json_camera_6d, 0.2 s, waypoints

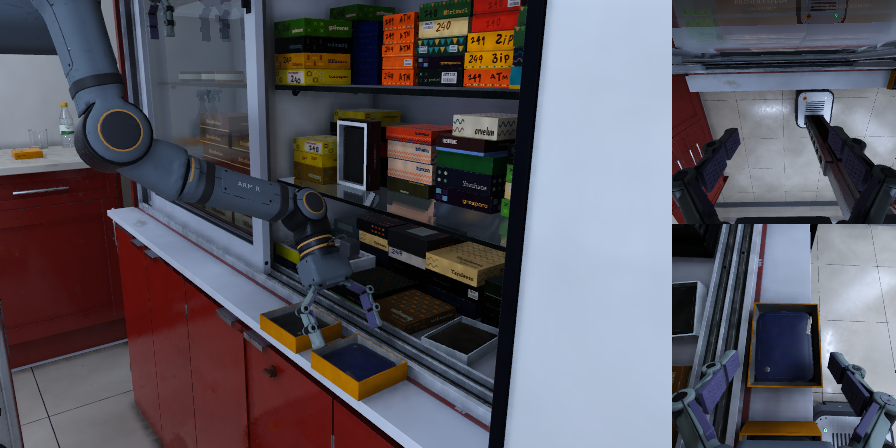R 22 185 884, 35 91 -22, -80 16 -58, 106. L -445 -475 1389, 0 97 26, 59 21 -78, 106. Camera 459, 0 -96 -26
{"right": {"position": [0.022, 0.185, 0.884], "rotation": [0.497, -0.379, -0.781, -0.796, 0.160, -0.584], "gripper": 0.106}, "left": {"position": [-0.445, -0.475, 1.389], "rotation": [0.810, -0.151, 0.567, 0.587, 0.214, -0.781], "gripper": 0.106}}

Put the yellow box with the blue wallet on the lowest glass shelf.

{"right": {"position": [0.022, 0.192, 0.884], "rotation": [0.503, -0.380, -0.776, -0.791, 0.160, -0.591], "gripper": 0.106}, "left": {"position": [-0.445, -0.476, 1.388], "rotation": [0.810, -0.152, 0.567, 0.587, 0.214, -0.781], "gripper": 0.106}}
